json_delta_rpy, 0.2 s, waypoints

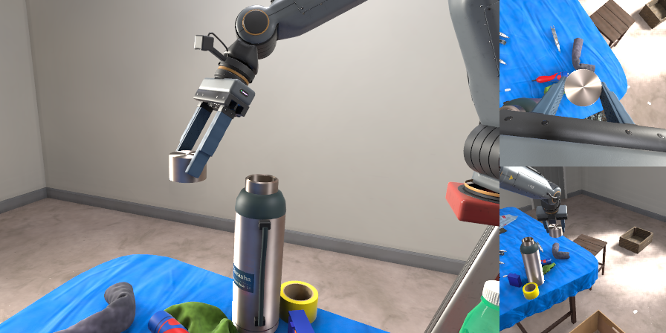R 657 362 275, 32 40 -86, 78 -62 0, 66. Camera 351 898 428, 32 -92 -24, -94 -33 4

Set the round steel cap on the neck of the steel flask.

{"arm": {"position": {"x": -44.5, "y": 5.7, "z": 40.0}, "rotation": {"roll": 0.1, "pitch": 0.4, "yaw": 0.9}, "grip": 0.44}}
